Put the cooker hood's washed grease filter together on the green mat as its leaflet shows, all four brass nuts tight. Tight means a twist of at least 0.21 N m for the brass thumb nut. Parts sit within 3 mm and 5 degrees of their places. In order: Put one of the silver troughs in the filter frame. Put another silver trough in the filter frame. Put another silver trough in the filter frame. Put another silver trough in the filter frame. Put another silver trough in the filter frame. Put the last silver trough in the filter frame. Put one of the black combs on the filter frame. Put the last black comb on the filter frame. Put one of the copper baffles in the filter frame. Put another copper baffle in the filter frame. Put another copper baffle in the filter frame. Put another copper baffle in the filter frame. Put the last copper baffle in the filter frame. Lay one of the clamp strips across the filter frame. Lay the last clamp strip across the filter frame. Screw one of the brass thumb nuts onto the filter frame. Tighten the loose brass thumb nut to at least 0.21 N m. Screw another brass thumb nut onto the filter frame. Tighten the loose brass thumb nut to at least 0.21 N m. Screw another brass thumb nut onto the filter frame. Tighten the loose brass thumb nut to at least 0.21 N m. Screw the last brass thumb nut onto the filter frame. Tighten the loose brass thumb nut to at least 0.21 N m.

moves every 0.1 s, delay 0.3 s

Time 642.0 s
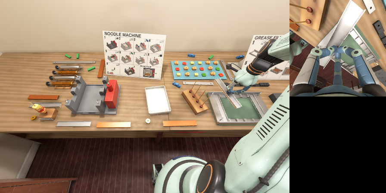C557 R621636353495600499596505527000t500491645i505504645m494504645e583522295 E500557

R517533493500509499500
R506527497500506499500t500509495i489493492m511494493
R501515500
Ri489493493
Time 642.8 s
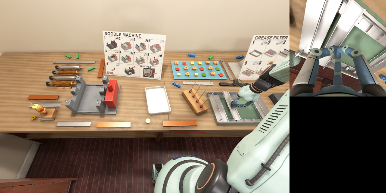C557 R637659348495600500600505503000t500490645i505503645m494503644e599535301 E500557

R503504497500500502500t500509495i489493492
R502510498i489493493m510494494
R501514499t500509496
R500515500i490494494
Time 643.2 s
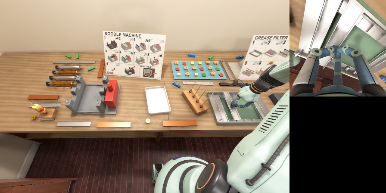C557 R637659347494600500600506503000t500490645i505504645m494504644e599535301 E500557

R500513500
R500509500t500507496i491494494m508495495
R500507500t500506497i493495496m507496496
R500505500t500505498i494496497m505497497
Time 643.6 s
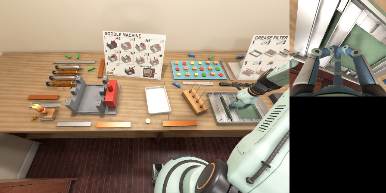C557 R637665347493600500600507504000t500490646i505504645m494504645e601539303 E500557

R500503500t500504498i495496497
Ri496497497m504498498
Rt500503498i497498498m503498498
Ri498498499m502499499
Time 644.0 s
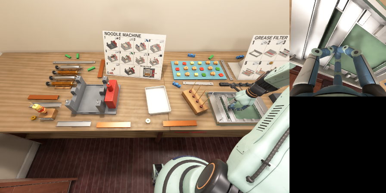C557 R637668347493600500600507504000t500490646i506504645m494504645e602541304 E500557

Ri497497498m503498498
hold
Rt500501499i499499499m501499499
Rt500499500i501501500m499501500
Rt500497500i503502500m497502500
Rt500495500i504502500m496502500
Rt500494501i506503501m495503501
Rt500497501i506503501m495502501
Rm496502501
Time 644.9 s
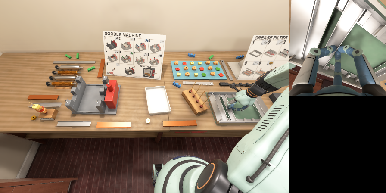C557 R637668347493600500600507504005t500488646i507505645m492505645e602541304 E500557

Rt500499500
Ri502500500
hold
R500499500
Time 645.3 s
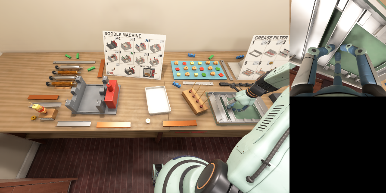C557 R637668347493600500600507504017t500483647i514509646m486508646e602541304 E500557

R500496500
R500492500
R500488500
R500478500
R500469500
R500469500
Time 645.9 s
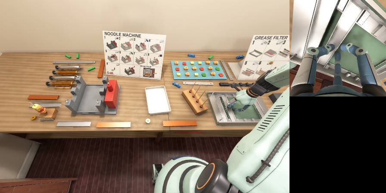C557 R637666347493600500600507504019t500482646i515508646m485509646e602540303 E500557

R500475500
R500487500
R500496500
hold
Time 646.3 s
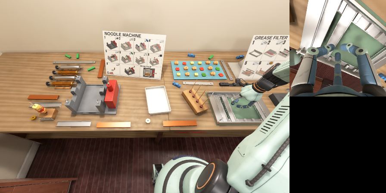C557 R637656347493600500600507504019t500482646i515508646m485509646e598534300 E500557

hold
R502490490500494500500i500501500m499500500
R503479478501486500500
R499466468502479500500
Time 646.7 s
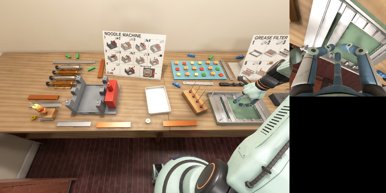C557 R637651347493600500600507504019t500482646i515508646m485509646e597532298 E500557

R492459465501474500500
R479455470501472500500
R466456479501471500500
R455461489501471500500
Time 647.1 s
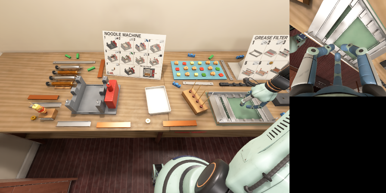C557 R638643339493600500597506522019t500482646i515509646m485509646e594525291 E500557

R448468498501471500500
R446474506501471500500
R444478512501471500500
R442480514500472501500
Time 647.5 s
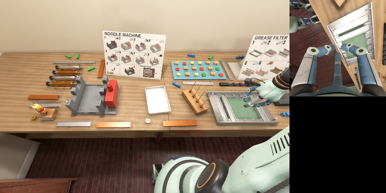C557 R622623328495600500576504565020t500482646i515509646m484509646e579512277 E500557

R442481515500472501500
R442481515501471501500
R441481516502470501500
R440482515501471501500
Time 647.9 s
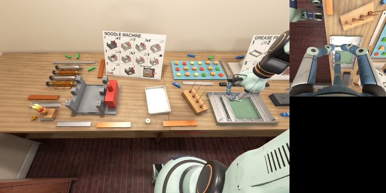C557 R598613332496600500542502591020t500482646i515509646m484509646e565506269 E500557

R440484515501471501500
R440487513501471501500
R440492510501471501500
R439499506501471501500
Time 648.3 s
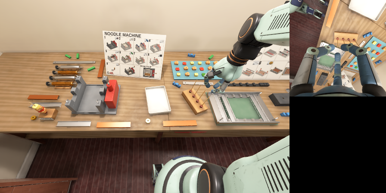C557 R572605338497600499499501600020t500482646i515509646m484509646e558504263 E500557

R438507501501472501500
R440517495501471501500
R447527489501471501500
R453537483501471501500
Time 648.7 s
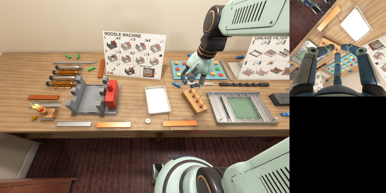C557 R546603341497600500457499590020t500482646i515509646m484509646e554504262 E500557

R458542479501471501500
R460544478501471501500
R460542478501471501500
R456538479500471501500
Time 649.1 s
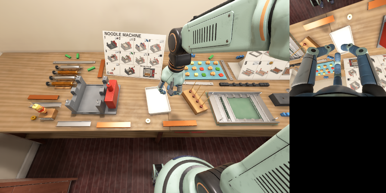C557 R525616335498600500423499564020t500482646i515509646m484509646e550505266 E500557

R450533481500471501500
R445527484501471501500
R442520487501472501500
R439515489500471501500
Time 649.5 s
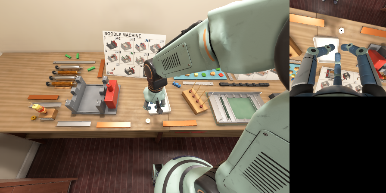C557 R507633325498600499403498525020t500482646i515509646m484509646e542507273 E500557

R438510492500471501500
R437505495500471500500
R437501496501471500500
R436500496500471501500
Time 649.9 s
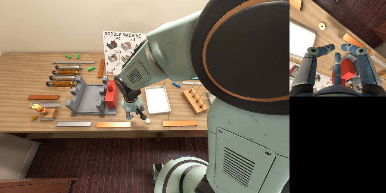C557 R482641319499600500402498482020t500482646i515509646m484509646e528513279 E500557

R437499497500471501500
R437499498500471501500
R437499498500471501500
R438499497500472501500
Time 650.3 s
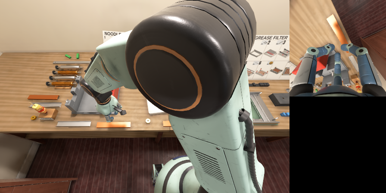C557 R458641317500600500415499447020t500482646i515509646m484509646e513520281 E500557

R437500497501472501500
R437502497501471501500
R439505498500471501500
R445511498500473500500
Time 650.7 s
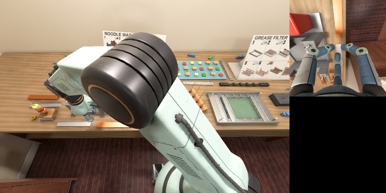C557 R428640315500600499450499413020t500482646i515509646m484509646e497532282 E500557

R454519498500476500500
R473525499500483501500
R492525500500491501500
R500515501
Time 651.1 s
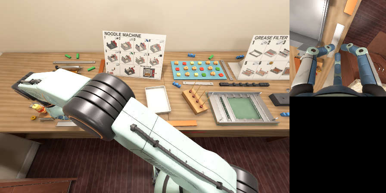C557 R406642313501600500485500401020t500482646i515509646m484509646e481551282 E500557

hold
R500501500
hold
R499502499
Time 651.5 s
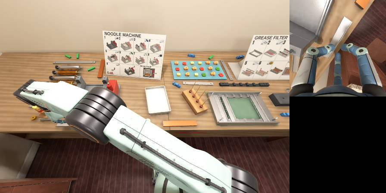C557 R399652313501600499502499400020t500482646i515509646m484509646e475563282 E500557

R493512496500499501500
R487524492
R487530492501499500500
R490529494
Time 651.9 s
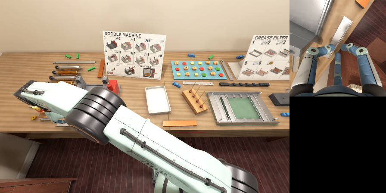C557 R398652313500600500502500400020t500482646i515509646m484509646e475563282 E500557

R495524497
R499520499500500501500
R500515500
R500510500
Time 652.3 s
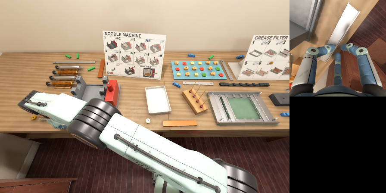C557 R394665310500600500503500400020t500482646i515509646m484509646e471573281 E500557

R499505500
hold
R500504499t500498501
hold
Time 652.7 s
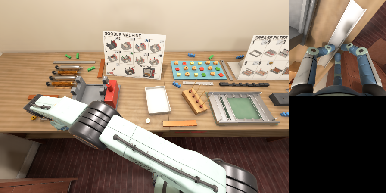C557 R393670310499600501503501400019t500483646i515509646m484509646e470577281 E500557

Rt500502501i496497500m504498500
hold
R500505499t500503501m504498500
Rt500503501i496498500m502499500
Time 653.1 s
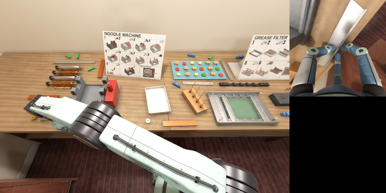C557 R393670310499600501503501400019t500483645i515509646m485509646e470577281 E500557

Rt500503501i497498500m499500500
Rt500504498i492495496m508495496
Rt500516490i478486483m524486483
R500503499t500525482i468480469m534480470
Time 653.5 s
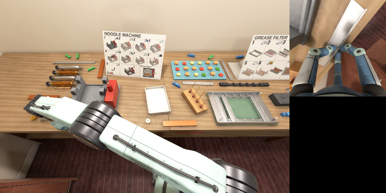C557 R393670310499600501503501400011t500487646i511507647m488507647e470577281 E500557

R500499500t500523484m529482472
R501494500t500524482i470481469m530481469
R501487500t500525482i469481468m531481468
R500478500t500525481i469481467
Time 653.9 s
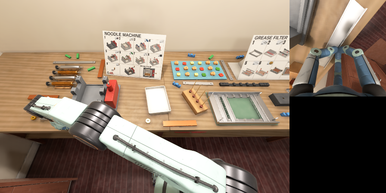C557 R393670309499600501503501400000t500492643i505504643m495504643e470577281 E500557

R500471500
R500466500
R501469499
R500481500
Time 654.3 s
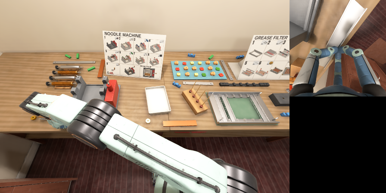C557 R393663309499600500503500400000t500492643i505504643m495504643e471573281 E500557

hold
R500500500
hold
hold
